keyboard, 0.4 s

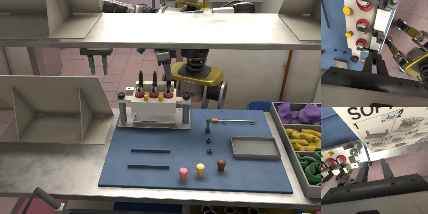R -239 526 1075, 0 100 0, -100 0 7, 36. L 24 564 1099, 18 98 -2, 7 0 100, 13. Base. Camera 1637, -1 54 84, 100 2 0

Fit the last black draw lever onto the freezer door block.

L> f2 w1 x13
